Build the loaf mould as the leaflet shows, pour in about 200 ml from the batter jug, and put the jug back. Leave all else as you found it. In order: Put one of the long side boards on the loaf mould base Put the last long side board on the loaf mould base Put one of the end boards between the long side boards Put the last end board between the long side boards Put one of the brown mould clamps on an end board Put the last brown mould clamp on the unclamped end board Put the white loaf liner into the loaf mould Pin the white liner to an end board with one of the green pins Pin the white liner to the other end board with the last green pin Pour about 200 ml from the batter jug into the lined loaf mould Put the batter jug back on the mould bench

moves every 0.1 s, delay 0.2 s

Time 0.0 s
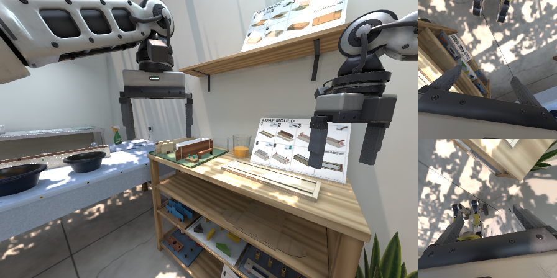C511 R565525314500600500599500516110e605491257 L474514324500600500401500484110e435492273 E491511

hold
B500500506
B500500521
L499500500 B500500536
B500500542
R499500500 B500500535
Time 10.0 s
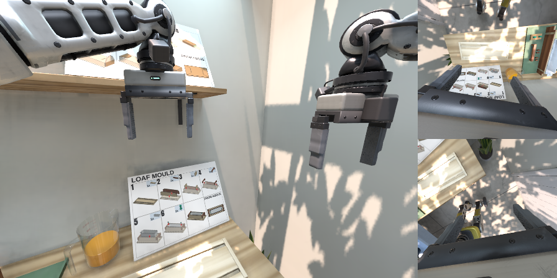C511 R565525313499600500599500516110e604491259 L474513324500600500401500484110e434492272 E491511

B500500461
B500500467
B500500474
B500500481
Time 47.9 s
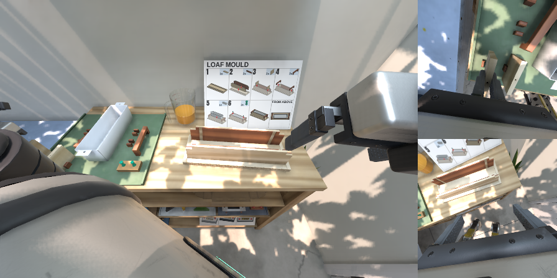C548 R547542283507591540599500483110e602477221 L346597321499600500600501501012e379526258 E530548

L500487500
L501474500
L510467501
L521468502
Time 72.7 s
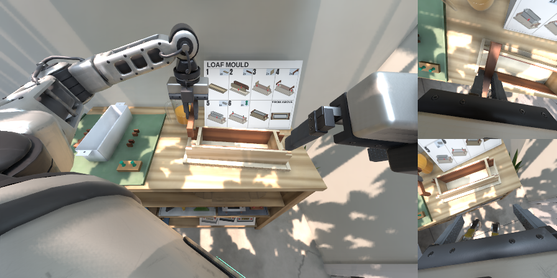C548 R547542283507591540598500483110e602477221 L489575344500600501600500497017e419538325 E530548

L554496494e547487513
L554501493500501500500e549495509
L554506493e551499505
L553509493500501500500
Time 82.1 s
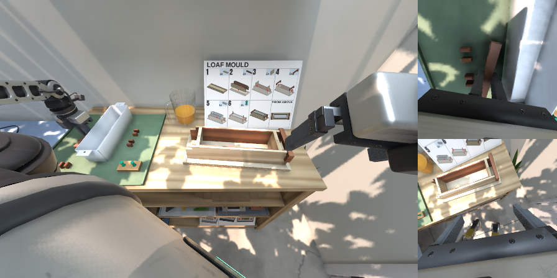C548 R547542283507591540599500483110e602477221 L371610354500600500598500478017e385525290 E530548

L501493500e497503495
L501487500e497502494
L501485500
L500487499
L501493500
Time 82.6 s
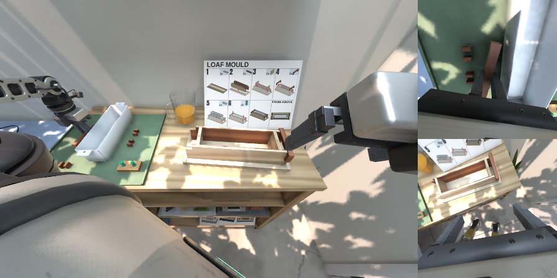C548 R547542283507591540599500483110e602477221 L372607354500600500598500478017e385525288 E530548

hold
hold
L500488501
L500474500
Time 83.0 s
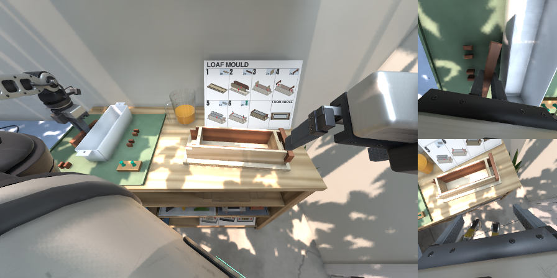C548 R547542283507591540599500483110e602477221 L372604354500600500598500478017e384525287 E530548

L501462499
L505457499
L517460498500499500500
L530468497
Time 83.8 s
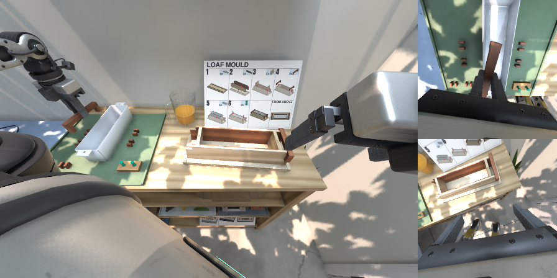C548 R547542283507591540598500483110e601477221 L387580352499600500598501480017e382520281 E530548

L552504495
L552505495500498499500
L552505494
L552505494499498500500
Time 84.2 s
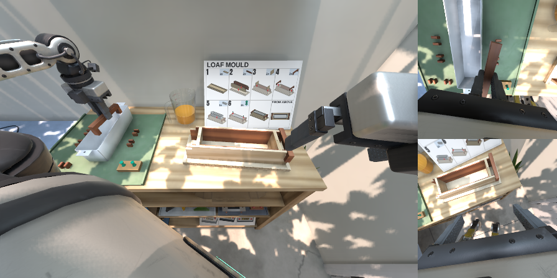C548 R547542283507591540598500483110e602477221 L407581350500600501598500482017e383521282 E530548

L552504494499498500500
L551504493500498500500
L551504494
L551504495500498499500
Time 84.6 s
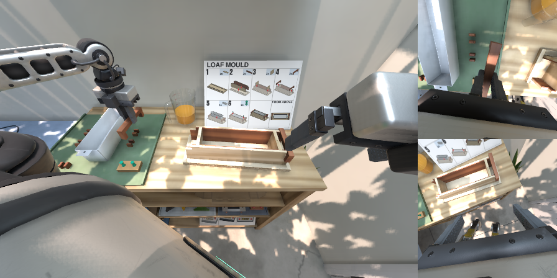C548 R547542283507591540598500483110e602477221 L432583347499600500599501486017e386524291 E530548

L551503495
L552503494500498500500
L552503495500498500500
L551503495e533512533
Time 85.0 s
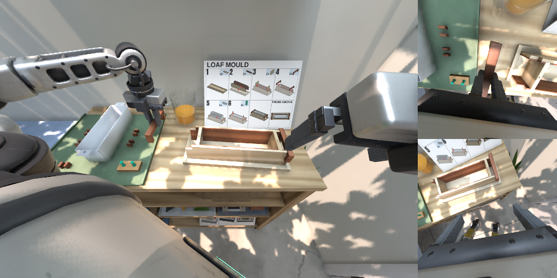C548 R547542283507591540598500483110e602477221 L455585345500600500599500488017e393529304 E530548

L547503496500498500500e532508529
L540505497
L528509498
L517512498
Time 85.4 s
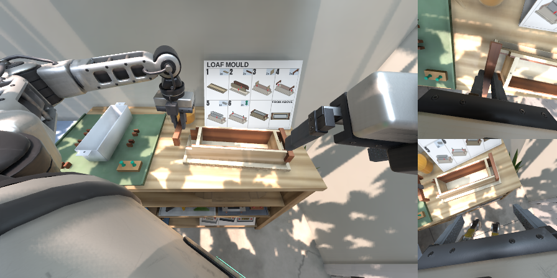C548 R547542283507591540598500483110e601477221 L477586343499600500600501491017e407534318 E530548

L508508498
L502502500500499499500
hold
L500500500500500500500
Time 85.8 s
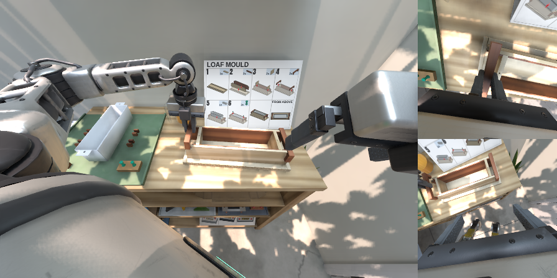C548 R547542283507591540599500483110e602477221 L484590342499600500600501491017e414537323 E530548

hold
L499504500
L499507499500501500500
L499507500
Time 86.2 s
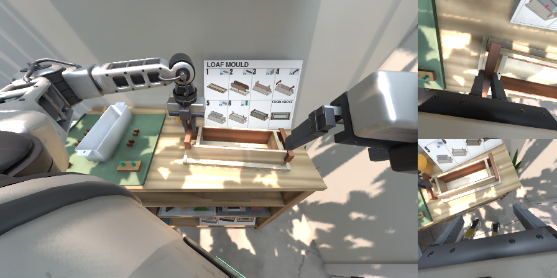C548 R547542283507591540599500483110e602477221 L484590342500600500600500492017e414537323 E530548

L499506500
L500505500
L500506500
L500510500
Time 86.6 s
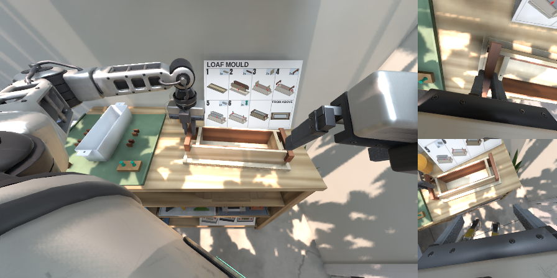C548 R547542283507591540599500483110e602477221 L483593342500600500600500491017e414538322 E530548

L500514500
L500513499
L500509499
hold
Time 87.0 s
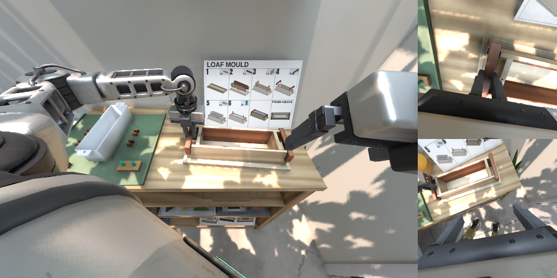C548 R547542283507591540599500483110e602477221 L483598342500600500600500491017e414539322 E530548

L500501500
hold
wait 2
L499500500500500500515
L499500500500500500508
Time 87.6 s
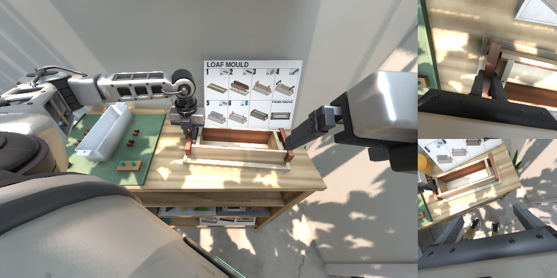C548 R547542283507591540599500483110e602477221 L483599342500600500600500491017e414540322 E530548

L500498500
L500489500
L499479500
L492476501
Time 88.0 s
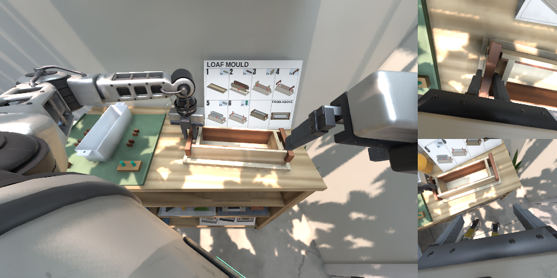C548 R547542283507591540599500483110e602477221 L483598342500600500600500491025e413540322 E530548

L483477503500500500515
L472480506500499500500
L461484509
L455488510500499500500
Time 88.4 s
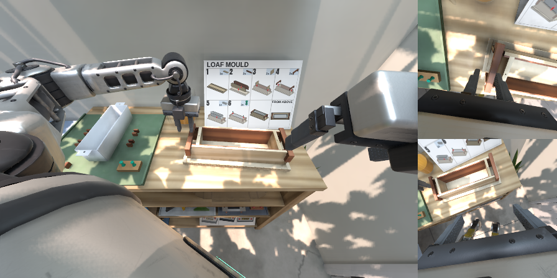C548 R547542283507591540599500483110e602477221 L478588343500600500600500491040e410536320 E530548

L453490510500499500500
L452490510
L451490510499498501500
L451491510
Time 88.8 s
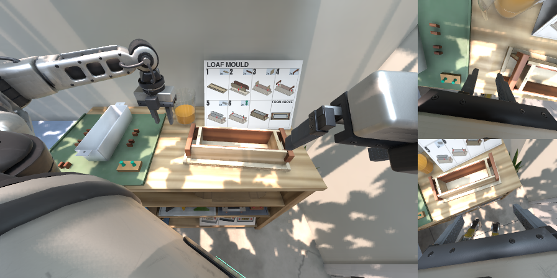C548 R547542283507591540599500483110e602477221 L458582347500600501600500493040e398531310 E530548

L451490510500499500500
L451490511501499500500
L451490511500498501500
L452490511
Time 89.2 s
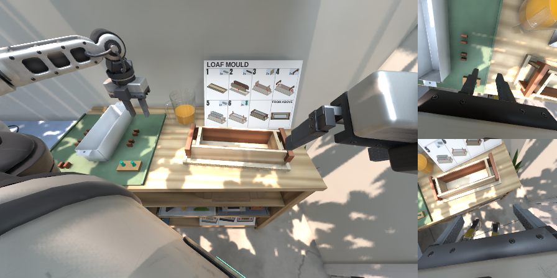C548 R547542283507591540599500483110e602477221 L436578352500600500600500495040e389526298 E530548

L452490510500499500500e493499487
L452491509500499500500
L452492509500498501500
L454494508
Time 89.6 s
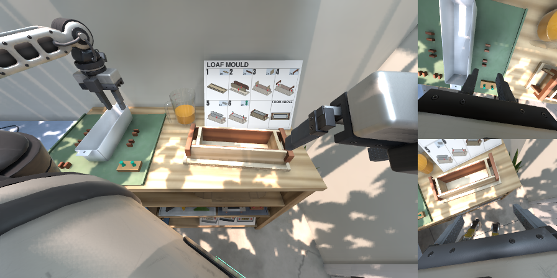C548 R547542283507591540599500483110e602477221 L414574356500600500600500497040e386524291 E530548

L458495508
L468499506500499500500
L479503504
L490504502
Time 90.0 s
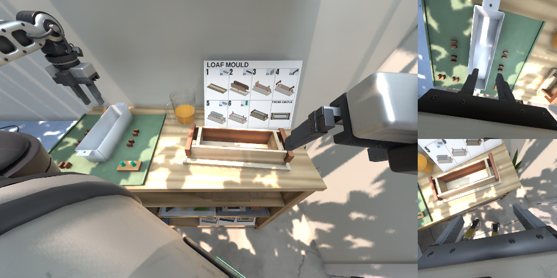C548 R547542283507591540599500483110e602477221 L395571360500600500600500499040e385524289 E530548

hold
hold
hold
L500509501
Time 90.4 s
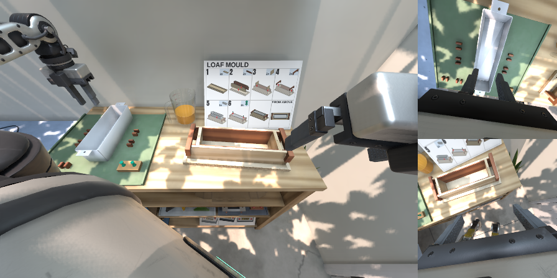C548 R547542283507591540599500483110e602477221 L391572361500600499600500499040e385524289 E530548

L500520501
L500530500
L500537498501499500500
L500539499
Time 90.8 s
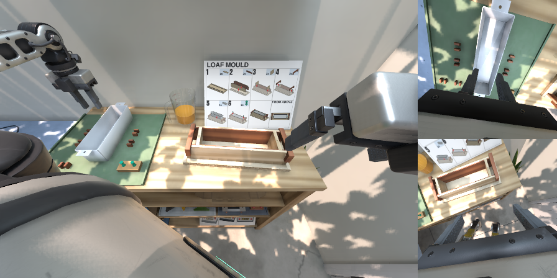C548 R547542283507591540599500483110e602477221 L391578361500600499600500499040e385524289 E530548

L500537500
L501531500
L500525500
L500521500
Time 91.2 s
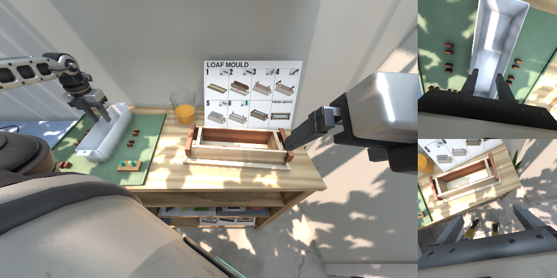C548 R547542283507591540599500483110e602477221 L391595360500600500600500500040e385524290 E530548

L499517501500500500521
L499509501
L500503500
hold
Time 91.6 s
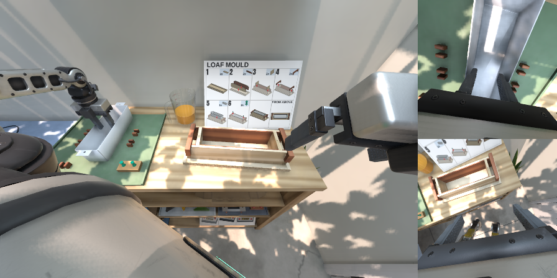C548 R547542283507591540599500483110e602477221 L391604361500600500600500500058e386525292 E530548

L500500499
L500494499
L500488500
L500485500
L500487500
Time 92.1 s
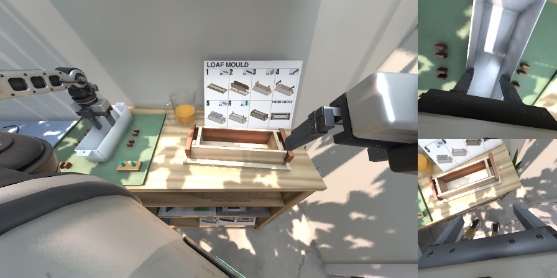C548 R547542283507591540599500483110e602477221 L391603360499600500600501500058e386525292 E530548

L500492500
hold
hold
hold
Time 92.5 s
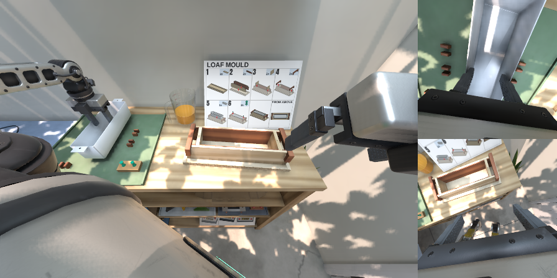C548 R547542283507591540599500483110e602477221 L391598360500600500600500500058e386524291 E530548

L508492495500503500500e497502495
L518485489500507500500
L529481482500511500500
L537481475500514500500
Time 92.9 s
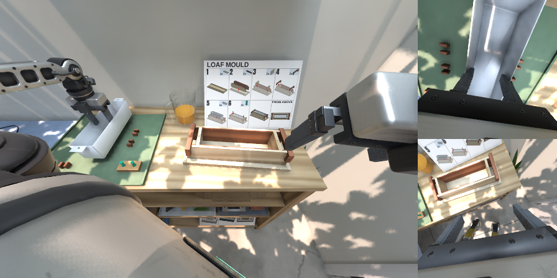C548 R547542283507591540599500483110e602477221 L392597359500600500600500498058e385524290 E530548

L541481473500516500500
L543482472500517500500
L544482472499517500500e498499493
L545482473499516500500e499503498
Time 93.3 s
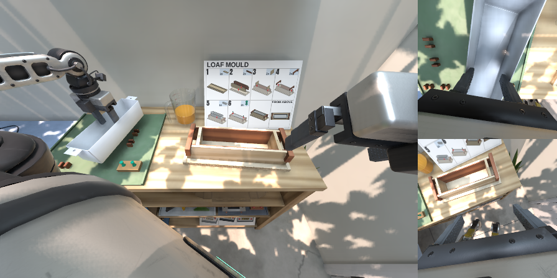C548 R547542283507591540598500483110e602477221 L410587348499600501597501475058e383521283 E530548

L546482474500517499500
L547483474499517499500
L548484477499517500500
L550486482499518500500
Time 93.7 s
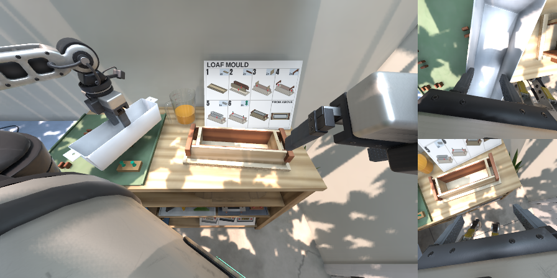C548 R547542283507591540598500483110e602477221 L430579336499600501587501451058e382521281 E530548

L553488486499518499500
L554489489500518499500
L554492491500519500500
L553495494499519500500
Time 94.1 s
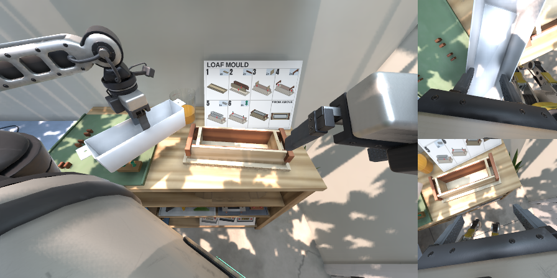C548 R547542283507591540598500483110e602477221 L452573329499600501571501429058e387525293 E530548

L553497498499518499500e543511547
L552498502500517499500
L552500506500517500500
L553502508500517500500
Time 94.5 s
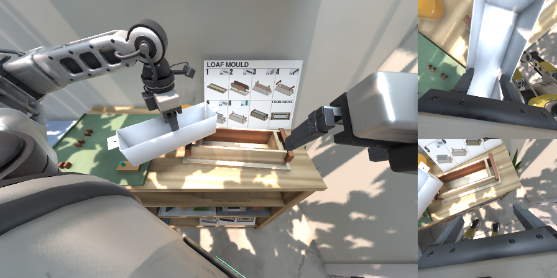C548 R547542283507591540598500483110e602477221 L473571326499600500551500414058e403531315 E530548

L552504511500517499500
L552505512500517499500
L553505513500516499500
L552505514500516499500e547493511
